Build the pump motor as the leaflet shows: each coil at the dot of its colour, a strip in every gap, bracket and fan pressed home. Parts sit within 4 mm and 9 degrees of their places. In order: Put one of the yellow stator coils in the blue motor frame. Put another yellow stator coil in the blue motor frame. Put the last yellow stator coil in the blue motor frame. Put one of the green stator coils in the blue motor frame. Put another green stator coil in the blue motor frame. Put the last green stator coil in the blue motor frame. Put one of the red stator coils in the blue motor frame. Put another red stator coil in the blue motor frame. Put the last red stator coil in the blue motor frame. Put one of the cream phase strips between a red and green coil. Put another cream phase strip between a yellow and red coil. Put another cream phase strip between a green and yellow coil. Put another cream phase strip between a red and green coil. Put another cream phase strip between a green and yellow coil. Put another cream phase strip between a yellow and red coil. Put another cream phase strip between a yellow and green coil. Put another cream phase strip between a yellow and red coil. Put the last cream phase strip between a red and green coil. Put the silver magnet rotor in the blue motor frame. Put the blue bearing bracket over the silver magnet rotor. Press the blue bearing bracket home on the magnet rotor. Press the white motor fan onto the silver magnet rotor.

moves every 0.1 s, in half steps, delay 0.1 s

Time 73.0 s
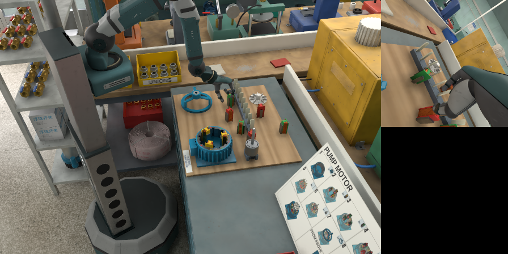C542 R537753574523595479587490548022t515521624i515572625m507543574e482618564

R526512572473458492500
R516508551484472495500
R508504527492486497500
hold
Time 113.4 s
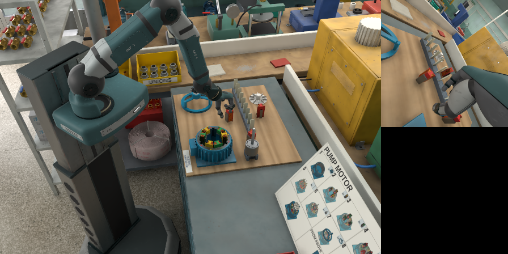C542 R533751544510599491580498560021t515521624i515572626m506543574e478618514

R523516568513514511500
R516510547509510507500
R506504524
hold
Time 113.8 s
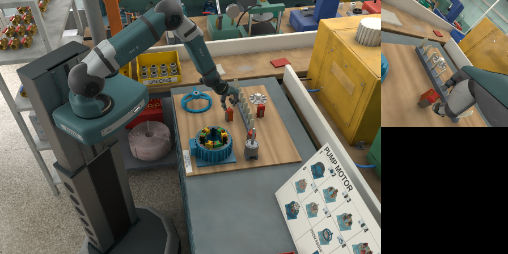C542 R538755559500600499585500552021t515521624i515572626m506543574e479625520

R498500502
R500500502500500500500
hold
hold
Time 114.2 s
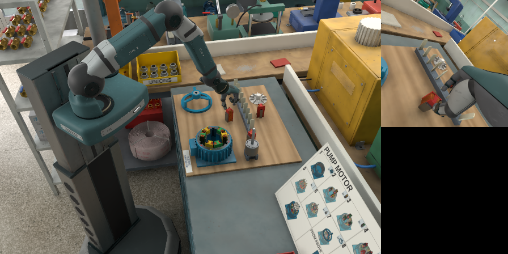C542 R539755560500600500586500552021t515521624i515572626m506543574e479626520

R500514498502504500500
R500528498504506502500
R500534500504506502500
R500530500t500505500i499495500
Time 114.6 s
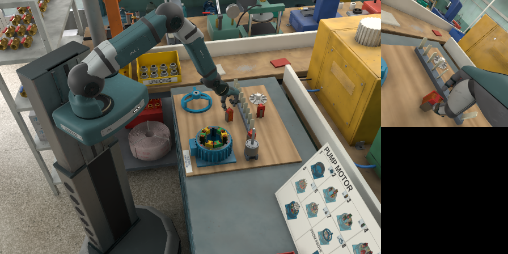C542 R539758560499600501587500550021t515521624i515572626m506543574e480628521

R500516500
Rt500505500i500494500
R500500500t500504500i500494500
Rt500504500i501494500
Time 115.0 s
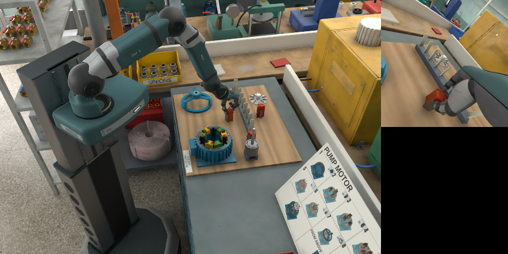C542 R539762561499600502587500549015t515525624i515568626m506543574e481632521

Rt500504500i501494500
Rt500499500i501494500
Rt500502499i500497499
Rt501507498i501494497m500500498
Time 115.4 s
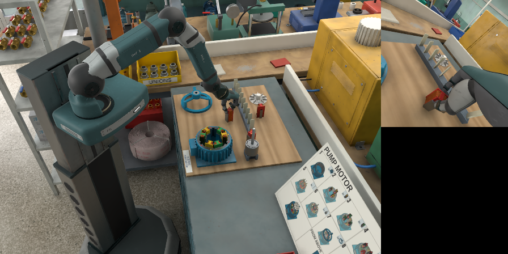C542 R539762561499600502587500549011t515527625i516561626m506543574e481632521

Rt501511498i501492497m500500497
R500500498502502500500t501510498m500500497
R500498498508514505500m500500497
R502500496519528509500m500500497
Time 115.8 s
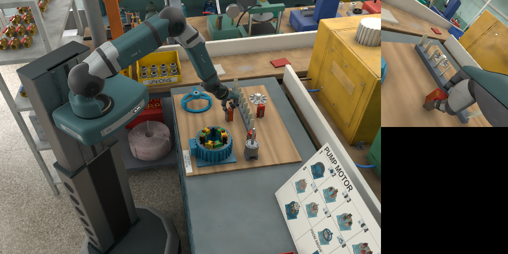C542 R539762561499600504588499547009t515529624i516561625m507544571e481632521

R502500494527540510500m500500497
R501500492533544509500m500500497
R499502490537546509500
R497502490541546507500i501491497m500500497
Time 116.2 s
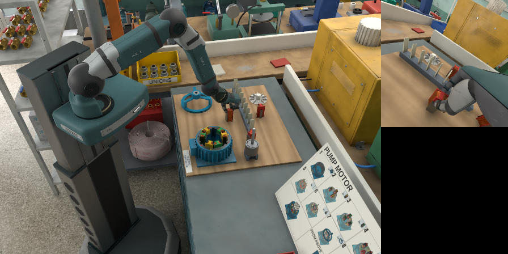C542 R539762560496597526598499519009t515529624i515561625m507544567e482632520

R497502490542544503500
R495504490542538499500m500500497
R495504492540532495500
R496504494536524495500
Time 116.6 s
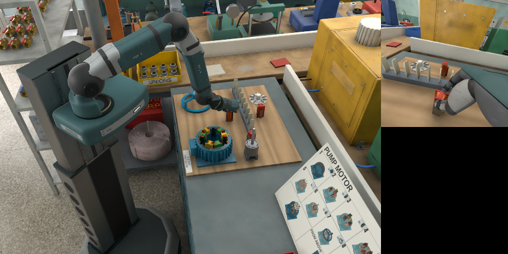C542 R539762560506584554599500488009t515529624i515561625m507544564e483635519

R498502496522514496500m500501499
hold
hold
Rt502512496i502488496
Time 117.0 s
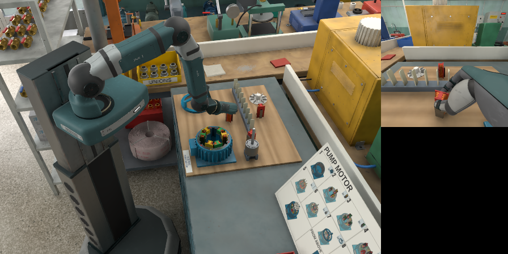C542 R539762559513576563598500479009t515529624i515561625m507545563e484639519

R500496500t503523492i504478491m500500501
R500476500t504534485i506468484
R500450500i507467483
R498426498t504534485m500500499
R497412490500502500500
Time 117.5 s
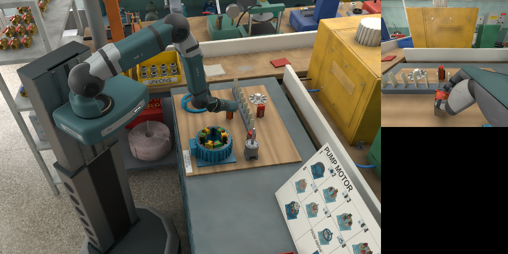C542 R539759559513576563598500480007t515530624i516561625m507545564e483635519

R491414467500504502500i507467483
R485424439498510502500
R479442411498514500500
R476456394500516500500
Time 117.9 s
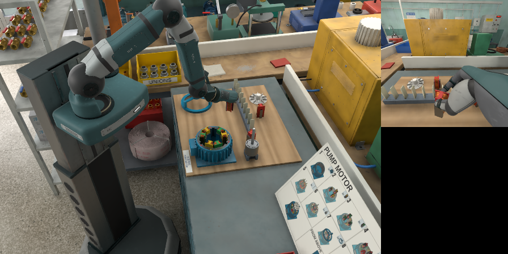C542 R537740552515577562597500476007t515530624i516561625m507545563e478618513

R473468388500520500500
R473476384498520502500
R473482382498522502500
R475486384498524500500
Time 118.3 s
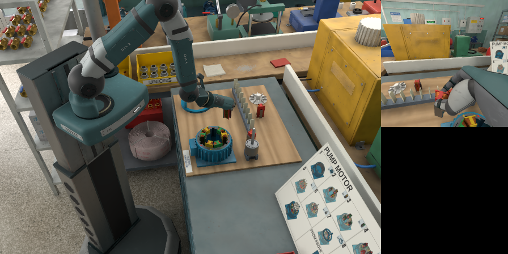C542 R532733529524577559593500463007t515530624i516561625m507545563e476608501

R478496393498522500500
R479510407498520502500
R485524439500514502500
R493532468500508500500
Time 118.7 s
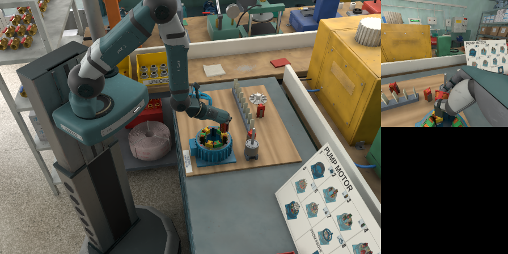C542 R527732507532578554586501448007t515530624i516561625m507545563e477605490

R499522488
R500508494
hold
hold
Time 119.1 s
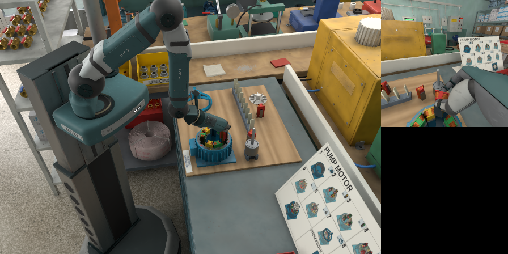C542 R526736503534578553584501446007t514530624i516561625m507545563e480609488

R500508494504504502500
R499516492506508504500
R500524494504506504500
R500528496
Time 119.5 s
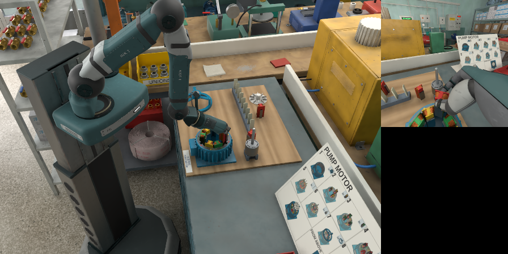C542 R526738502534577554582503443007t514530624i516561625m507545563e481611488

R498528498t506533485
R500522500
R498516500
R498514500500500502500
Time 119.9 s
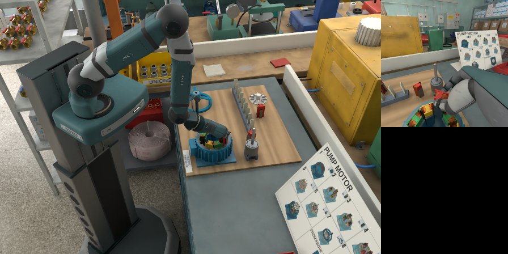C542 R526742501535576554582503442008t517529624i516559625m507545563e485615488

R500514500
hold
R498510500
R498500500
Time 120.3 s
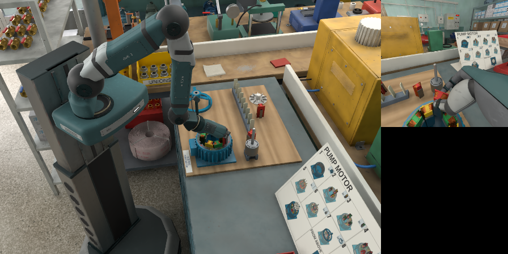C542 R526743501535576554582503442008t517528624i516558624m507545563e485616488

R500490500
R500488502
R500492502
hold
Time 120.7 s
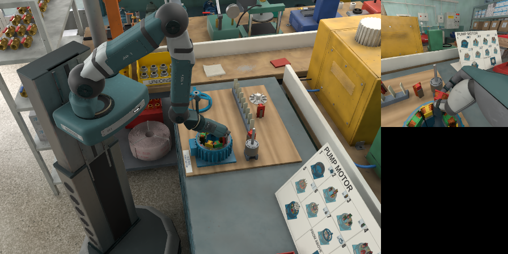C542 R526741501534577554582504442008t516529624i516559625m507545563e484614488

hold
hold
R500496506492492501500
R503496510486486503500
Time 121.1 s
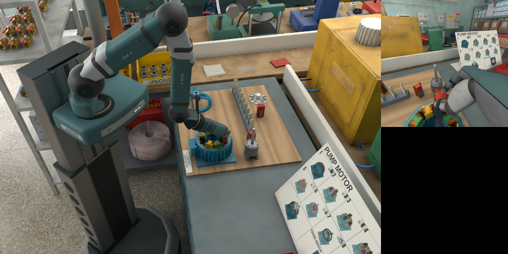C542 R526741501534577554582504442008t516529624i516559625m507545563e483614488

R503498508488490503500
R502498502496496500500
R500498500
hold
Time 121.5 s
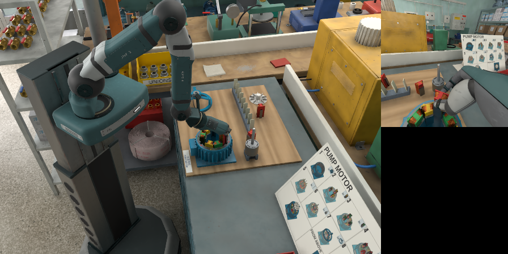C542 R527741503530581551585501448008t516529624i516559625m507545563e482612488

hold
hold
R498504500
R498510500498498500500
R498512500
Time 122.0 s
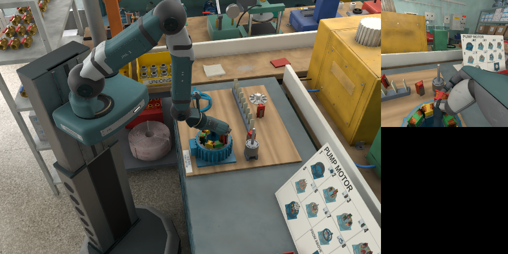C542 R527742503530581551585501448008t516529624i516559625m507545563e483613488

R498512500500500500500
hold
hold
hold
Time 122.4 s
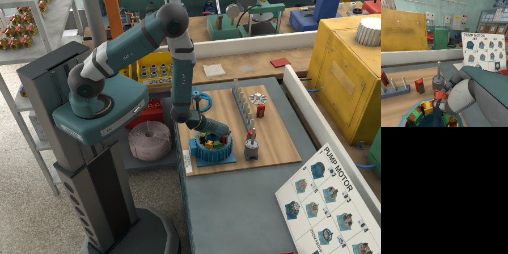C542 R526744503529581551586501449008t516529624i516559625m507545563e484615489

R500524500
R500546498502502502500
R500552498
R500542500t503527490i505475489
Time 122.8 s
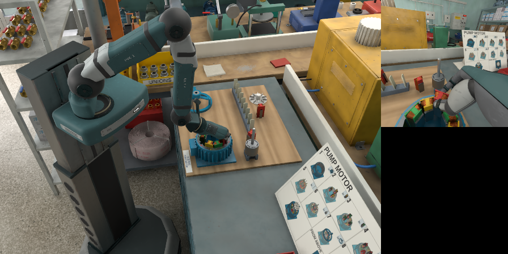C542 R526749503529581551585502448008t516529624i516559625m507545563e487620489

R498524500t501510498i502491497
Rt500499500i500501500
Rt500497500i500503500
Rt501495500i500504500
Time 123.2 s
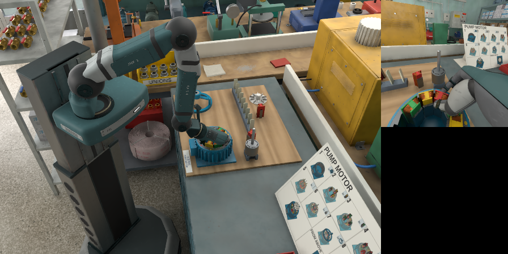C542 R526755503529581551585502448010t516527624i516560625m507545563e490626489

Rt500495500i500507500m500499505
Rt499498500i499507500m500499504
Rt499500500m500498508
Rm499500506
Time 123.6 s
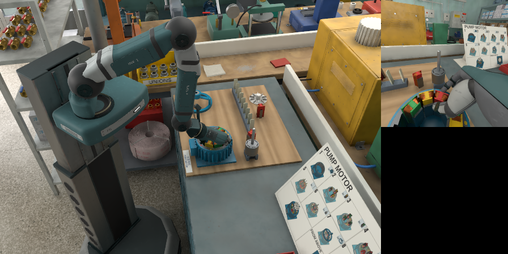C542 R526755503529581551585502448018t516523624i516567625m507544566e490626489

Rt500501500m499500506
hold
hold
R500478500
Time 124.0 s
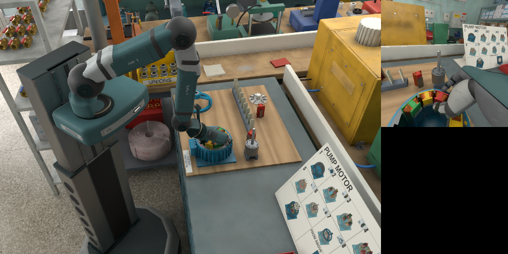C542 R526755503529581551585502448018t516524624i515570625m506543573e490626489

R502456502498498500500m500501501
R515450517490488499500
R529460536480474496500t499494500i500506500
R545476559467458493500
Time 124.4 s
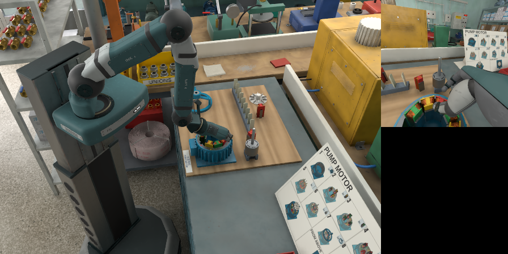C542 R527748504528582550587500451018t516524624i515570625m506543574e486618490

R556490576457448491500
R561500583453442488500t500498500
R561506585453442486500
R559508586455444484500
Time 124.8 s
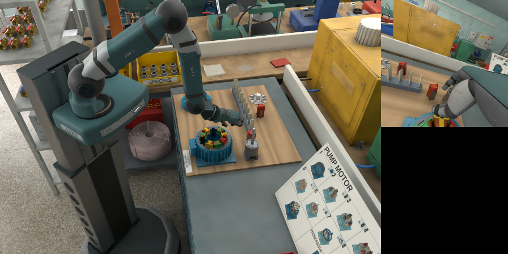C542 R539745518519593532598485487027t515518624i515576625m506544574e483616497

R557510586455444484500
R555510586454444482500
R555510586454444480500
R555512584454446478500
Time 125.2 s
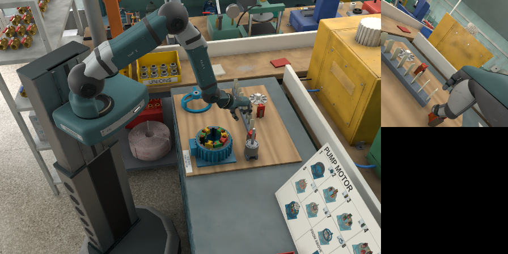C542 R551748535522597507591477535027t515518624i515576625m506544574e484622506

R553514584456448477500
R553514584456448477500
R551514582456450475500
R548514576460452475500
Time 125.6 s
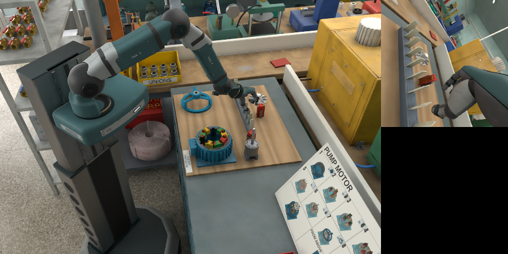C542 R564750551539591486565484574027t515518624i515576625m506544574e485632514

R542516569464458477500
R530522552474470482500
R518524531485482489500
R507516515494492494500
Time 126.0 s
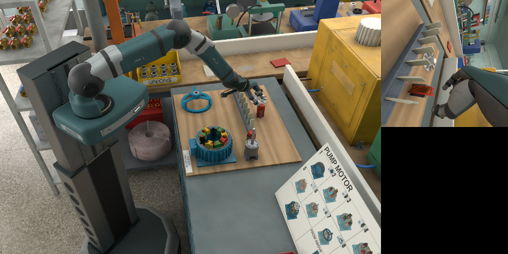C542 R574753565558579478538498593027t515518624i515576625m506544574e485644520

R500506506498496498500
hold
hold
R498516500
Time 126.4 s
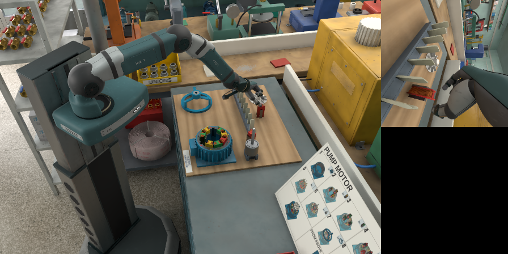C542 R575755567561576478534500594027t515518624i515576625m506544574e485647521

R496530500502500500500
R496534500
R498528500t500506500i500496500
R498516500
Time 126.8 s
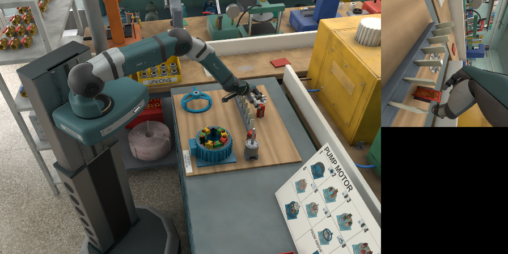C542 R575760567561577478534500594027t515518624i515576625m506544574e486651522

R500504500i500496500
Rt500504500i500496500
Rt500504500i500496500
Rt500504500i500496500
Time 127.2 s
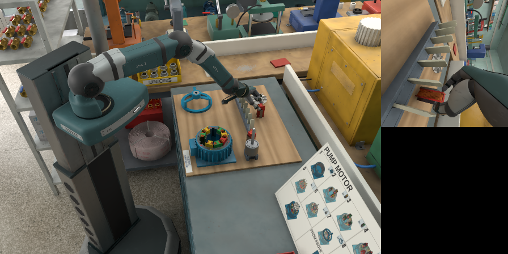C542 R575762567561577478534500594019t515524624i515572625m506544574e486653522

Rt500499500i500496500
Rt500499500i500496500
Ri500496500
Ri500496500
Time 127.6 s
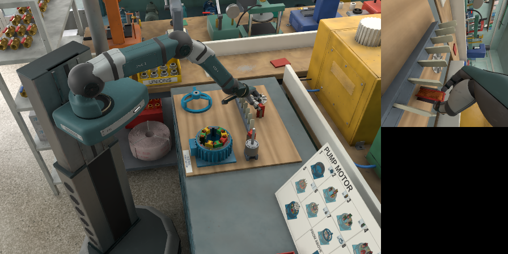C542 R575762567561577478534500594015t515525625i515566625m506544574e486653522

Ri500496500
Rt500503499i500498499
Rt501508498i501495498m500500497
Rt500505499i500498499
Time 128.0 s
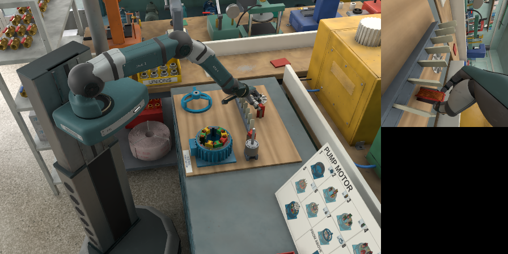C542 R575762567561577478534500594013t515526624i515564625m506544574e486653522

R500498500500502502500i500498500m500500497
R502498500505510514500m500500497
R506496500510518525500i500497500m500500497
R508496499514528531500t500504500i500496499m500500497
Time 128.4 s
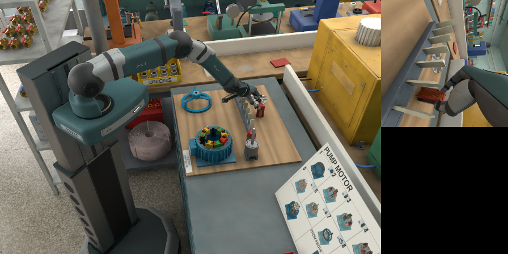C542 R575762567554581478538500592012t515527624i515564625m506544570e486653522

R508496499519534535500i501495499
R508496497521540534500t501505499m500500498
R506498498523542532500t501506499i500495499
R506498496524544528500i500495499
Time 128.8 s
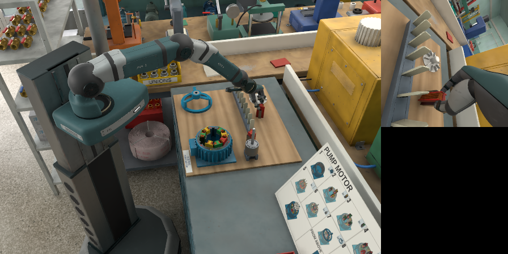C542 R575762567526594480561500579011t515528624i516563625m506544567e487655520

R506498496524544524500i500494499m500500499
R506500496524540518500i501494498
R504500496519534515500m500500499
R502498496511518507500t502506498i501494498m500500499
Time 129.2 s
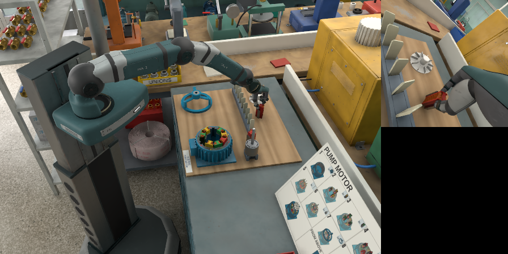C542 R576762567507599491581500559010t514528624i515563625m506544566e488658519

R500500498504506502500
Rt501507499m500500499
R500498500500500500500m500500499
Ri501493499m500501498
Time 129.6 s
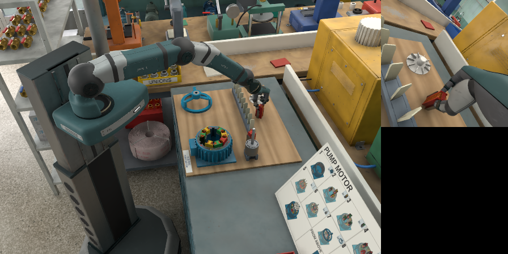C542 R576762567503600495585500552010t515528624i515562625m506544565e488658518

Rt501510497i502490497m500500499
Rt502519494i503482494m500500501
R500496500t503529488i505472487m500500501
R500472500t503531487i505471486m500500499
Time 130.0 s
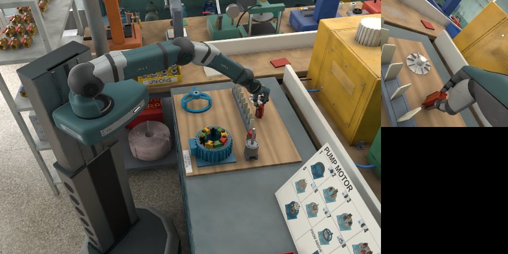C542 R576762567503600495585500552009t515529624i516562625m506544564e488658518

R500444500t503532486i506468484
R498422498t503533485i506467483
R489412491
R468416470500502500500m500501499
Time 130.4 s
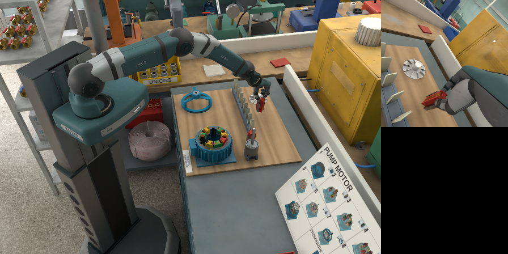C542 R576750567503600495585500552007t516531624i516562625m506544563e487649518

R442428448500504502500
R420446428500506502500
R409462417500506502500
R405476413498506502500
